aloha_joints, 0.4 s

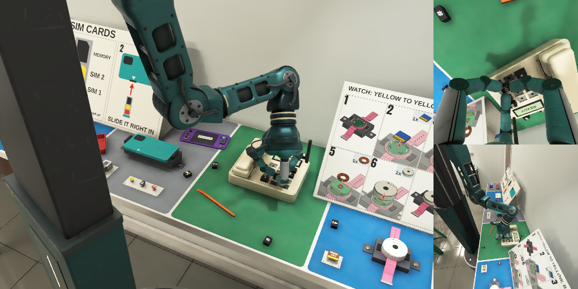R joints 12 6 85 -37 -109 -68, 360 -122 58, 0 -1 -100, 65 76 0, 16, tips 0 -16 136, 14 8 136, -15 8 136. Torso joints 841. Base. Camera -268 -554 734, 55 57 -61, 72 -69 0
[0.204, 0.106, 1.479, -0.642, -1.897, -1.178, 0.11, 0.000, -0.016, 0.136, 0.014, 0.008, 0.136, -0.015, 0.008, 0.136, 0.841, 0.000, 0.000, 0.000]

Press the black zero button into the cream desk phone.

[0.186, 0.103, 1.465, -0.633, -1.888, -1.166, 0.01, 0.000, -0.011, 0.133, 0.006, 0.004, 0.131, -0.007, 0.003, 0.131, 0.841, 0.000, 0.000, 0.000]
